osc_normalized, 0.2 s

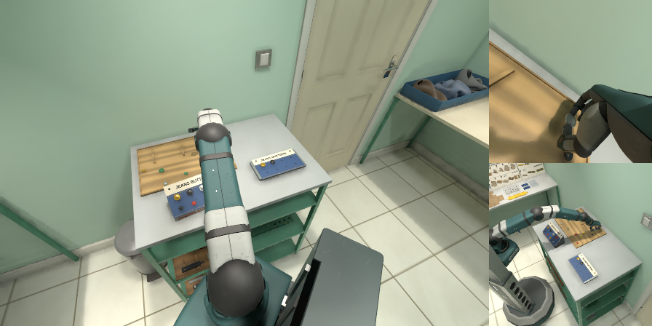R 583 -566 23, 0 0 -100, 66 -75 0, 11, tips 17 28 106, 18 64 108, 7 44 69. Base. Head -60 46. Camera -20 103 748, 35 -60 -72, -87 -50 0

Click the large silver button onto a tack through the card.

[-0.131, -0.019, 0.117, 0.011, 0.005, -0.038, 0.82, 0.000, 0.000, 0.000, 0.000, 0.000, 0.000, 0.000, 0.000, 0.000, 0.000, 0.000, 0.000, 0.000, 0.000]
